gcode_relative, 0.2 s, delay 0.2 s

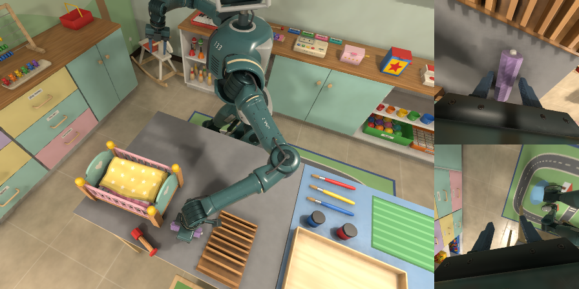R 415 -210 199, 18 1 -98, -98 -8 -18, 55. L 241 631 19, 19 -6 -98, 30 96 0, 55. Base. Camera 165 855 846, -5 -59 -81, -100 3 4

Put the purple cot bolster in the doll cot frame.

T2 G91 G1 X0.1 Y0.0 Z-0.5 A0.0 B0.0 C0.0 S50.3
